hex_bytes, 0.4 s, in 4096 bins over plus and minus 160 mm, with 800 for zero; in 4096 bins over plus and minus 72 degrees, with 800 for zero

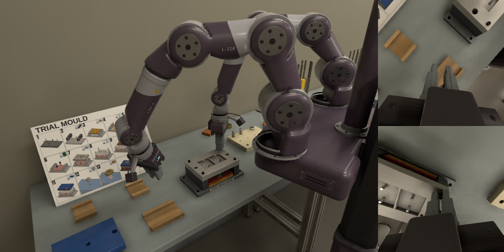R 104 545 904, 0 100 0, 36 0 93, 9. L -131 495 664, 18 91 37, 90 0 -44, 14. Base. Camera 644, -2 44 90, 100 5 0

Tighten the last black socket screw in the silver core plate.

8008098017FE7FCD37EB2800800800800800800D8F800800800
